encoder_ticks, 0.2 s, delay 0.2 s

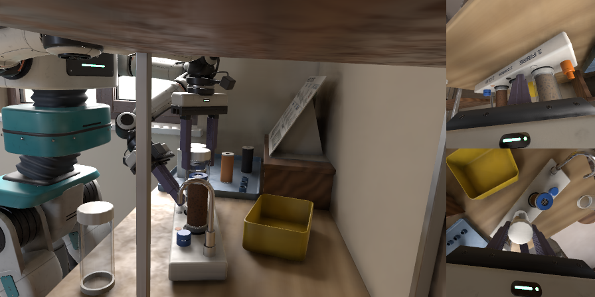R joints 97 21 -95 91 97 -88 -73, 469 -60 172, 0 0 -100, -62 -79 0, 58. L joints 88 4 -125 121 -157 83 -57, 418 -32 57, 71 -20 -67, 26 96 0, 0. Torso joints 380. Base. Camera 707 -806 381, -23 95 -21, 97 24 5
3154,2286,969,3078,3148,1051,1219,58,3046,2095,623,3421,257,2989,1395,0,380,0,0,2048

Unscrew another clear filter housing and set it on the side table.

3187,2283,1000,3066,3180,1007,1215,48,3044,2096,622,3416,262,2981,1392,0,380,0,0,2048
